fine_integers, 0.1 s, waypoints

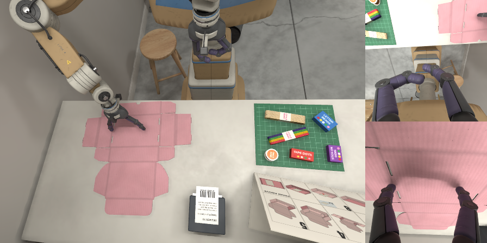R 435 -358 824, 25 2 -97, -6 100 0, 126, tips 0 -74 146, 0 74 147. L 284 -4 1089, 0 0 -100, 0 -100 0, 0, tips 0 0 146, 0 -11 108. Base. Camera 659 20 1573, -33 -16 -93, -8 99 -15
43472,-35833,82399,-918,28822,135,12610,0,-7441,14611,0,7365,14673,28379,-428,108886,-31395,2,31,0,0,-6,14599,0,-1096,10801,0,0,0

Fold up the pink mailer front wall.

43567,-35663,81638,-917,28814,137,12610,0,-7436,14613,0,7360,14675,28422,-473,108910,-31405,2,17,0,0,16,14648,0,-1065,10854,23,21,-2
